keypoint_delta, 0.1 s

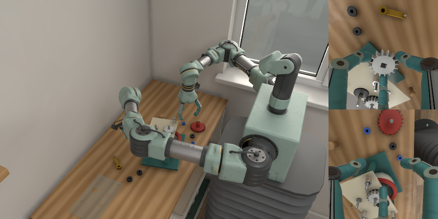R 111 996 1158, 0 100 0, 40 0 -92, 72, tips 0 -44 147, 38 22 147, -38 22 147. L -139 1012 1002, 1 100 0, -92 1 39, 51, tips 0 34 147, 27 -16 146, -30 -17 146. Base. Camera 2039, 0 64 77, 100 0 0

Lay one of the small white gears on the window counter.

R451478456508500507493499491t500500500i501501500m500500500 L478570494510499490487500515t500492498i495505498m507507498
